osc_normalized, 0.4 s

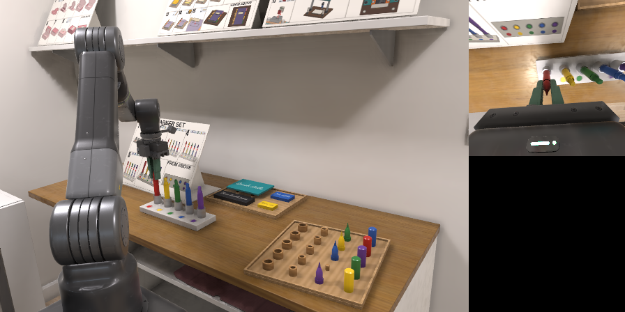R 522 390 124, 0 0 -100, 0 -100 0, 14. Base. Camera -267 -615 529, 74 61 -27, 63 -78 -4

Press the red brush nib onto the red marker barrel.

[-0.002, 0.009, -0.018, 0.000, 0.000, 0.000, 1.00, 0.000, 0.000, 0.000]
